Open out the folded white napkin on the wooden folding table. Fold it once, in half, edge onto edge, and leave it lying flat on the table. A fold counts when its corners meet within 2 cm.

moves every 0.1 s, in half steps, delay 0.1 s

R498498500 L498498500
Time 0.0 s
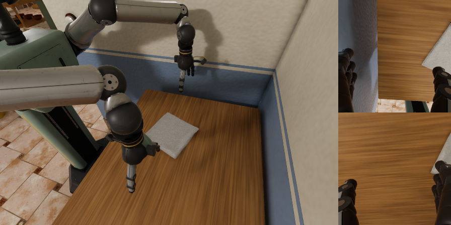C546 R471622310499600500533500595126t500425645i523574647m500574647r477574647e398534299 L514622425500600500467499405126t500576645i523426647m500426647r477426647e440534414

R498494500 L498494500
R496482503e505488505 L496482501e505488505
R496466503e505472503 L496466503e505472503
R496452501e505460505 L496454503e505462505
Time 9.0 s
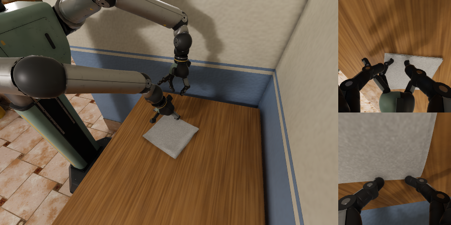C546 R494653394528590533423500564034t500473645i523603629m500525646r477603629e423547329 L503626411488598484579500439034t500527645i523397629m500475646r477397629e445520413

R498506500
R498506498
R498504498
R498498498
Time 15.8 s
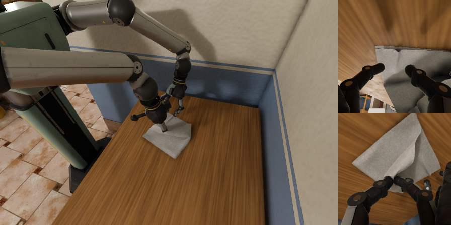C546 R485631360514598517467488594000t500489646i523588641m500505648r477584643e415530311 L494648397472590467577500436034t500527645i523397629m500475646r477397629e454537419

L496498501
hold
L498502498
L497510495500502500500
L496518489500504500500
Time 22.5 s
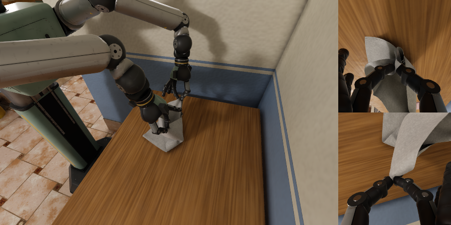C546 R491611341532594508543478588000t500489646i523588641m500505648r477584643e405525298 L507622397495595470582487444000t500510646i523419644m500493648r477421644e444522410

R542464465509540492500 L565432519504486479500
R544460465509540494500 L567432519504486479500
R544458467511538494500e512494520 L566432513504488479500e502478518
R545454468511540492500 L563430510502488479500
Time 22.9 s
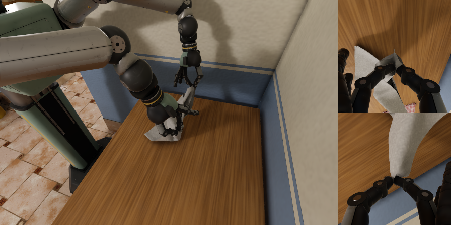C546 R501603332538592503566470569000t500489646i523588641m500505648r477584643e406525299 L522608401512596473585476453000t500510646i523420644m500493648r477420644e442516412

R545448468511540492500 L560426506502488479500
R543444469514540491500 L558426503502488479500
R543440469516542491500 L556426497502490479500
R541436469516542491500 L554428495500490482500
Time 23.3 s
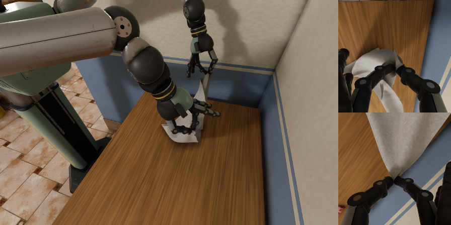C546 R511593325544590499582461542000t500489646i523588641m500505648r477584643e408523304 L537592403529593477584464460000t500510646i523420644m500493648r477420644e442511415

R540434474516542489500 L552430494500490482500
R540434476516542487500 L550432496500490482500
R538434476516540487500 L547436492498490482500e515512515
R536436478516538487500 L543442491499492484500e520518518
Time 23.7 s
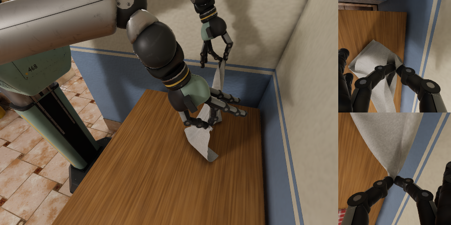C546 R521579318550587496587451508000t500489646i523588641m500505648r477584643e412521311 L550577401543588480581453466000t500510646i523420644m500493648r477420644e442509418

R533440481516534487500 L539448490499492486500e522520520
R527450484514530489500 L531456494498494488500e523518522
R520460488510524490500e524508579 L523466493498496490500
R513470493506518491500e516512560 L516474497498496492500
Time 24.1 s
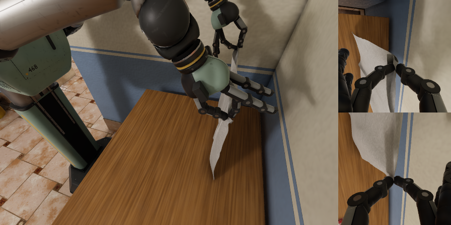C546 R530566313555583492581444480000t500489646i523588641m500505648r477584643e417520325 L560565399553583482578444471000t500510646i523420644m500493648r477420644e445511421

R505476493505512493500e513514542 L509480496
R497486496
L496496501500500498500
L496498501
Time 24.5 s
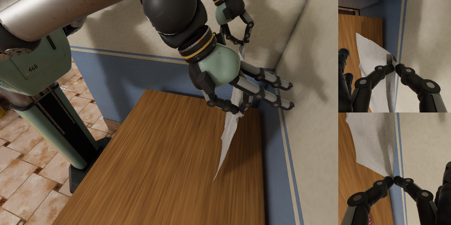C546 R533561312558581490576442470000t500489646i523588641m500505648r477584643e419521334 L563561398555581482577442473000t500510646i523420644m500493648r477420644e447512424

hold
L494500501
hold
hold
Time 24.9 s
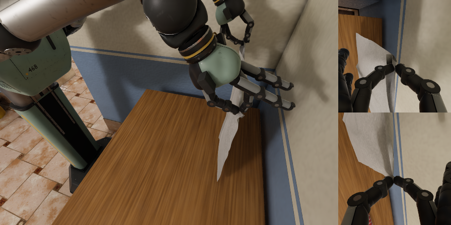C546 R533561312558581490576442470000t500489646i523588641m500505648r477584643e419521334 L563561398556581482576441473000t500510646i523420644m500493648r477420644e447512423

hold
hold
hold
hold
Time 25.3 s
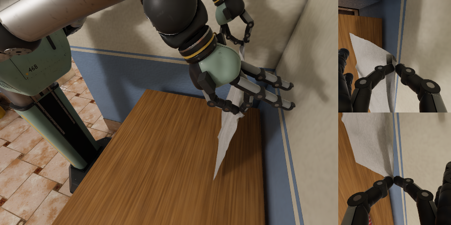C546 R533561312558581490576442471000t500489646i523588641m500505648r477584643e419521334 L563561398556581482576441473000t500510646i523420644m500493648r477420644e447512423

hold
hold
hold
hold
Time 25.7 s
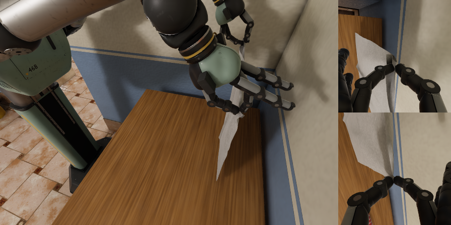C546 R533561312558581490576442471000t500489646i523588641m500505648r477584643e419521334 L563561398556581482576441473000t500510646i523420644m500493648r477420644e447512423

hold
hold
hold
Le506502509
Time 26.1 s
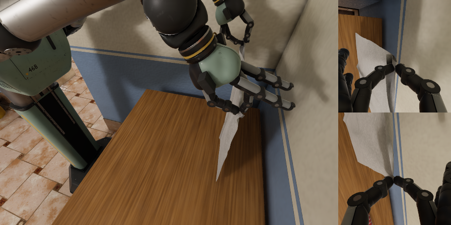C546 R533561312558581490576442471000t500489646i523588641m500505648r477584643e419521334 L563561398556581482576441473000t500510646i523420644m500493648r477420644e447512423

hold
R482506504501500504500 L489504504503500504500
R467518509502500512500e495492485 L471516510504500511500
R450534514504500518500 L457532517506500517500
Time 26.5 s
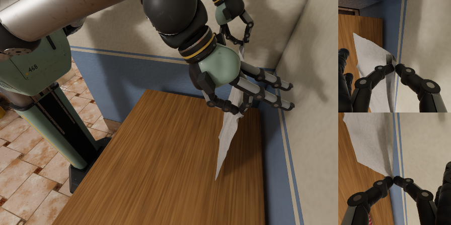C546 R533562312557582490577443470000t500489646i523588641m500505648r477584643e419521334 L562562399555582483577442472000t500510646i523420644m500493648r477420644e446511423

R432550518505502524500 L441544520506500521500t500489495m500515493
R425558521505500525500e487494456 L431554522507500525500
R425564521505500525500e484496452 L431558524505500525500t500488495i500501500m500517492r500501500
R427568521505502524500e488500462 L433564524503500524500t500486494m500519491r500502500
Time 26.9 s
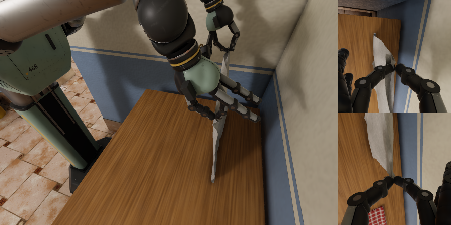C546 R521571317543590493585457469000t500489646i523588641m500505648r477584643e415517324 L551572403542590486585456470000t500510646i523420644m500493648r477420644e444510421

R431572522505502524500e492506471 L434568526503500524500t500485494i500501501m500521490e499506494
R433570522504500522500e493506475 L434568526500502522500t500484493i500501501m500523489r500501500
R433572522504500520500e492510473 L435568523500502520500t500483492m500524487
R431572522504500518500e494518471 L433570524500500518500
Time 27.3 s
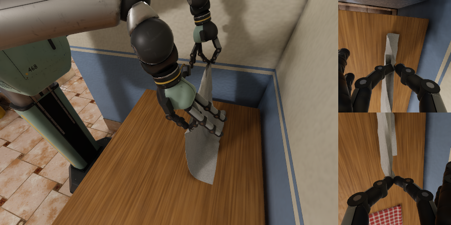C546 R506586322528596495590472467000t500489646i523588641m500505648r477584643e411516315 L537586408525596487591472469000t500510646i523421645m500493648r477422644e442509417

R431572520503500516500e496524468 L431568524499500516500
R431570522503498514500 L431564524497502513500r500500501
R429568525502496510500 L430564527496502511500e495510485
R428566525500494508500 L430564528496500509500e496494499
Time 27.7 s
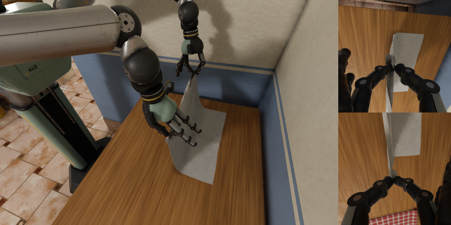C546 R492602327517598497593483467000t500489646i523588641m500505648r477584643e409520306 L522602413514598486593482468000t500510646i523422645m500493648r477422645e439512411

R428564525500490508500 L430562527496500509500t500484492i500501500m500523488r500501500e496482509
R426566525499486506500 L426560527495502507500t500483492m500524487e500486510
R428564525499484504500 L426560527495502505500e501498504
R425564523499482504500 L428560527495500505500e505504503
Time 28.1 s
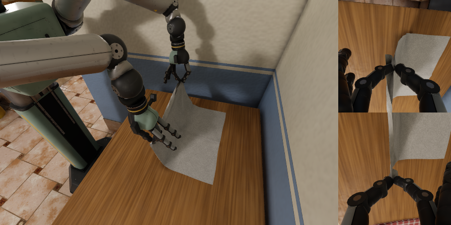C546 R476616332513599498596487474000t500489646i523588641m500505648r477584643e405525297 L506616419507598482594487468000t500510646i523423645m500493648r477423645e437509411

R425562523499480506500 L428560527495500505500e511512502
R424560526499480506500 L424560528495500507500e515520501
R426558525499480506500 L426556527495500507500
R424558526499482506500 L424554530493502507500
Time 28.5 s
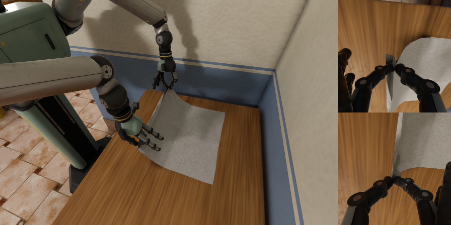C546 R460630338510600499599490489000t500489646i523588641m500505648r477584643e403531292 L490630424503597478594490468000t500510646i523423645m500493648r477423645e438510411

R420552528500484508500 L420550530494502509500
R420550528500484510500 L422546530494500511500
R429550525500486510500 L430548527492502512500
R448550517502494508500 L449550519494502509500
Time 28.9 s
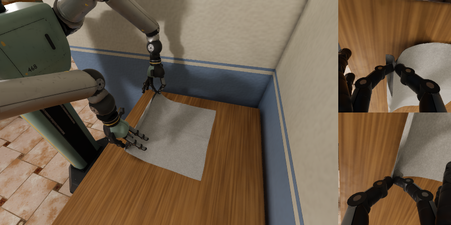C546 R443642344504600499600496502000t500489646i523588641m500505648r477584643e403537290 L473641430496596473595495468000t500509646i523423645m500493648r477423645e442516412

R481546506501506504500 L481550508e526538515
R502538498500512502500 L504544499500500502500t500485493m500522489e521534512
R509528496500512500500 L510532498t500486494m500520491
R507516496500508500500 L508516498t500485493m500522489
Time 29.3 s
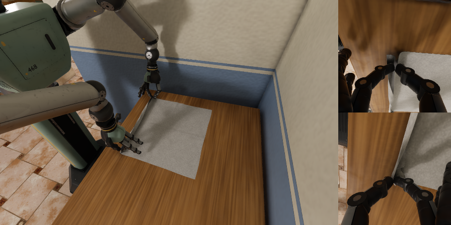C546 R437652346500600500600500500000t500489646i523588641m500505648r477584643e404544290 L468652432492595471594498467000t500509646i523423645m500493648r477423645e448524416

L502506500t500486494m500520490
Lt500485493m500522489
Lt500484492m500524487
Lt500483492
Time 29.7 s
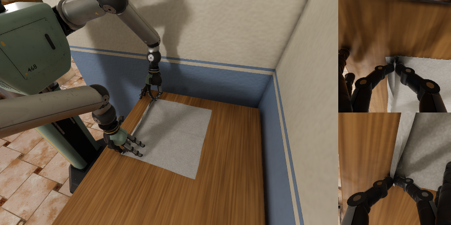C546 R438654345500600500600500496000t500489646i523588641m500505648r477584643e405546291 L469654432491595471595499467000t500510646i523421644m500493648r477423645e449525416

R500498500t500514494i500502499m500480489r500505497 Lt500486493i500500501m500521489r500498499
R500496500t500501497i500507495m500496495r500511492 L497506505t500499497i500495498m500505495r500490495
R500494502t500486499i500507495m500516498r500516488 L493508506497500496500t500515499i500490495m500485498r500485492
R496496503502500500500t500480500i500512490m500524499r500513491 L491508506t500520499i500482488m500477499r500481488
Rt500479500m500526500 L491506506t500524500i500483488m500475500r500484489
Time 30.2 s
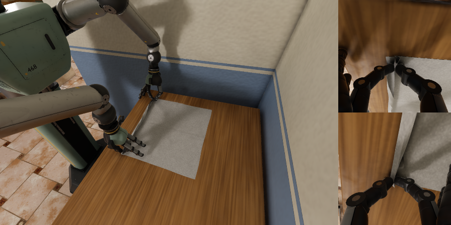C546 R439654345500600500600500496001t500488644i523593638m500507646r477590639e405546291 L469654432491595471594498467001t500511645i523416642m500492646r477414641e449526416

R495498503500500500500t500487500i500506495m500515500 L491504504t500523500i500487490r500489492
R495498503t500494500i500504496m500506500r500506495 L489504504500500500500t500519500i500492493m500485501r500494495
R495498503 L491504504t500514499i500497497m500488501
R494498501 L488502502m500488502
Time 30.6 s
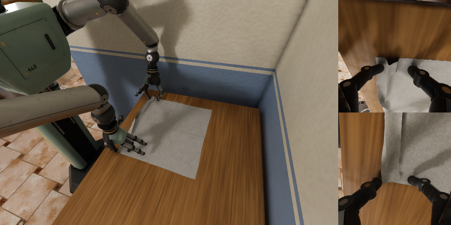C546 R438653346500600500600500496043t500469645i523601630m500530646r477599632e404546290 L467655433492595470594497467042t500534644i523399630m500474645r477398630e449526416

R494498501 L486502503t500499500i500500501m500499502r500499499
R495498503 L488502502t500488500i500503503m500510500r500501500
R495498503 L489502504t500482499i500506505m500517497r500504503
R495500503 L490502502t500484498i500506505m500516496r500506505
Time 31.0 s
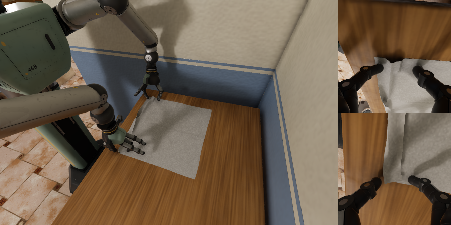C546 R437653346500600500600500496044t500468645i523602629m500530646r477603629e404546290 L465655433492595471594498467045t500538644i523398630m500475644r477401632e449526416

R494500501 L492502502t500489498i500506505m500511497r500505504
R494498501 L490502502t500501501i500495496m500487504r500494495
Lt500507502m500481505
Lt500509503
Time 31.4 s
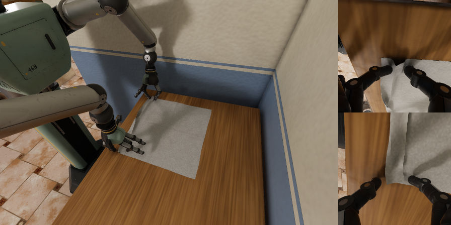C546 R436653346500600500600500496044t500468645i523602629m500530646r477603629e404546290 L464655434493595470594497467020t500525643i523403634m500487642r477407637e449526416

L496502501t500509503m500487503r500495496
Lm500488503
Lt500507502m500489503r500496497
Lt500506501m500489502r500496496
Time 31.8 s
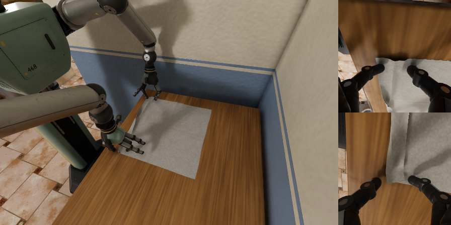C546 R436653346500600500600500496044t500468645i523602629m500530646r477603629e404546290 L464654434493595470594497467038t500531645i523398629m500475645r477402633e449526416

R501500504 Lm500488503
Lm500488502r500496496
R498500502 Lm500488502r500498498
Lt500502500m500487503
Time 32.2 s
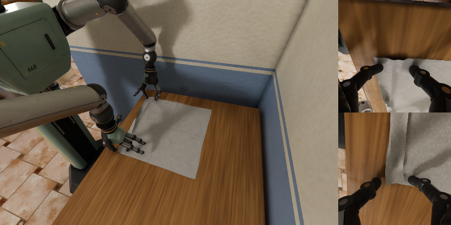C546 R436653346500600500600500496044t500468645i523602629m500530646r477603629e404546290 L464654434492595470594497467043t500534646i523398629m500473646r477401633e449526416

Lm500487503
R498496500t500498500m500501500 L496502501t500503500m500485503
R498480500500492500500m500502500 L494486501m500484502r500495496
R500460502500482500500 L494468499t500499499m500484502
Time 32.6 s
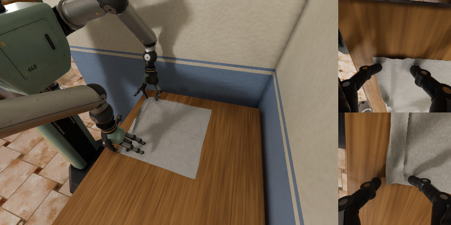C546 R436653346500600500600500497045t500468645i523602629m500531646r477603629e404546290 L464654434492595471594498467051t500536646i523398629m500468647r477403634e449526416

R500452500500466500500 L500454498502500498500t500498499m500498499r500497497
R504456497500450500500e496462503 L504452497504500499500t500497499m500508499r500497497
R513464493498438500500e502462510 L513460493m500510499r500497497
R522474489498432500500e502470510 L525472491502500500500t500499500r500497498
